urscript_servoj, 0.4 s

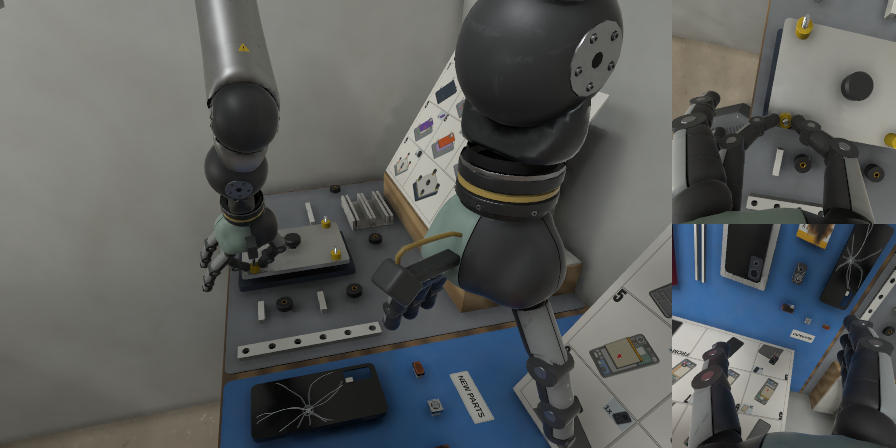R joints 119 47 -124 133 -68 7 81, 398 -221 193, 0 0 -100, 0 100 0, 126, tips 0 -75 145, 23 74 147, 0 74 147, -23 74 147. L joints 100 8 -135 124 -72 -13 6, 365 193 55, 11 39 -92, 96 -29 0, 11, tips 0 17 144, 23 -78 145, 0 -12 147, -23 -79 144. Torso joints 761. Base. Camera 188 -349 464, 46 71 -53, 82 -57 -5
servoj([2.0803, 0.8118, -2.1617, 2.3137, -1.1894, 0.1160, 1.4216]) # right
rq_move(0) # right
set_thumb([0.000, -0.075, 0.145]) # right
set_index([0.023, 0.074, 0.147]) # right
set_middle([0.000, 0.074, 0.147]) # right
set_ring([-0.023, 0.074, 0.147]) # right
servoj([1.7371, 0.1386, -2.3555, 2.1600, -1.2519, -0.2238, 0.0967]) # left
rq_move(232) # left
set_thumb([0.000, 0.017, 0.144]) # left
set_index([0.023, -0.078, 0.145]) # left
set_middle([0.000, -0.012, 0.147]) # left
set_ring([-0.023, -0.079, 0.144]) # left
set_torso([0.761])
set_base([0.000, 0.000, 0.0000])

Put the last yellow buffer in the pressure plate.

rq_move(229) # left
set_thumb([0.000, 0.018, 0.145]) # left
set_middle([0.000, -0.013, 0.147]) # left
set_ring([-0.023, -0.079, 0.145]) # left
set_base([0.000, 0.000, -0.0002])
